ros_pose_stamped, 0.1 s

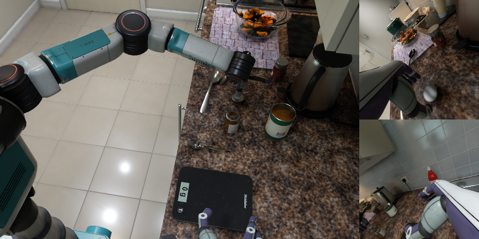R 587 -27 247, 5 90 -42, 100 -5 0, 72, tips 15 4 122, 21 91 122, 4 91 123, -13 92 120, -28 92 103. L 606 523 55, 0 0 -100, -4 -100 0, 66, tips 15 -7 122, 21 -88 123, 4 -88 123, -12 -88 119, -28 -89 104. Camera 525 -251 824, -10 61 -78, 99 16 0
right_pose: {position: {x: 0.5873, y: -0.0273, z: 0.2473}, orientation: {x: -0.612, y: -0.580, z: -0.390, w: 0.369}}
right_gripper: {position: 0.0720}
right_thumb: {thumb_x: 0.0153, thumb_y: 0.0037, thumb_z: 0.1222}
right_index: {index_x: 0.0208, index_y: 0.0908, index_z: 0.1225}
right_middle: {middle_x: 0.0039, middle_y: 0.0907, middle_z: 0.1229}
right_ring: {ring_x: -0.0128, ring_y: 0.0918, ring_z: 0.1199}
right_little: {little_x: -0.0278, little_y: 0.0915, little_z: 0.1033}
left_pose: {position: {x: 0.6063, y: 0.5226, z: 0.0545}, orientation: {x: 1.000, y: -0.021, z: 0.001, w: 0.001}}
left_gripper: {position: 0.0660}
left_thumb: {thumb_x: 0.0152, thumb_y: -0.0071, thumb_z: 0.1222}
left_index: {index_x: 0.0210, index_y: -0.0881, index_z: 0.1229}
left_middle: {middle_x: 0.0037, middle_y: -0.0881, middle_z: 0.1234}
left_ring: {ring_x: -0.0124, ring_y: -0.0882, ring_z: 0.1191}
left_little: {little_x: -0.0276, little_y: -0.0886, little_z: 0.1044}

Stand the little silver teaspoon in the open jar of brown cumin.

right_pose: {position: {x: 0.5873, y: -0.0274, z: 0.2472}, orientation: {x: -0.613, y: -0.580, z: -0.390, w: 0.369}}
right_gripper: {position: 0.0721}
right_thumb: {thumb_x: 0.0154, thumb_y: 0.0032, thumb_z: 0.1221}
right_index: {index_x: 0.0207, index_y: 0.0902, index_z: 0.1224}
right_middle: {middle_x: 0.0041, middle_y: 0.0900, middle_z: 0.1229}
right_ring: {ring_x: -0.0128, ring_y: 0.0920, ring_z: 0.1199}
right_little: {little_x: -0.0277, little_y: 0.0919, little_z: 0.1032}
left_pose: {position: {x: 0.6058, y: 0.5226, z: 0.0840}, orientation: {x: 1.000, y: -0.022, z: 0.000, w: 0.001}}
left_gripper: {position: 0.0667}
left_thumb: {thumb_x: 0.0148, thumb_y: -0.0064, thumb_z: 0.1221}
left_index: {index_x: 0.0209, index_y: -0.0884, index_z: 0.1234}
left_middle: {middle_x: 0.0037, middle_y: -0.0883, middle_z: 0.1235}
left_ring: {ring_x: -0.0123, ring_y: -0.0883, ring_z: 0.1191}
left_little: {little_x: -0.0276, little_y: -0.0887, little_z: 0.1042}
